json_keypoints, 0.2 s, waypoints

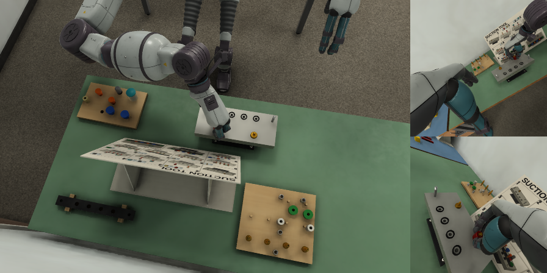R 744 172 899, 1 0 -100, 81 59 1, 12, tips 22 42 152, 34 73 154, 9 74 154. L 480 443 1109, 0 0 -100, -100 0 0, 119, tips 21 14 152, 30 -130 154, 6 -130 154. Base. Camera 1112 233 1772, -35 -10 -93, -19 98 -3
{"right": {"points": [743.1, 171.7, 1019.3, 731.1, 162.5, 899.2, 756.6, 181.0, 899.4], "thumb": [21.8, 41.9, 152.4], "index": [33.8, 73.4, 154.4], "middle": [8.7, 74.4, 153.9]}, "left": {"points": [480.2, 443.3, 1229.0, 410.8, 443.3, 1108.9, 549.8, 443.3, 1109.0], "thumb": [21.4, 13.5, 151.9], "index": [29.9, -129.6, 153.6], "middle": [5.8, -130.1, 154.5]}, "base": [0.0, 0.0, 0.000]}

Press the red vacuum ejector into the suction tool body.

{"right": {"points": [743.5, 171.8, 1009.3, 735.7, 165.9, 889.3, 751.9, 177.6, 889.3], "thumb": [23.0, 67.6, 142.5], "index": [31.0, 60.5, 149.9], "middle": [7.6, 61.2, 148.0]}, "left": {"points": [481.1, 443.7, 1228.7, 411.6, 443.7, 1108.7, 550.6, 443.6, 1108.8]}, "base": [0.0, -0.1, 0.000]}
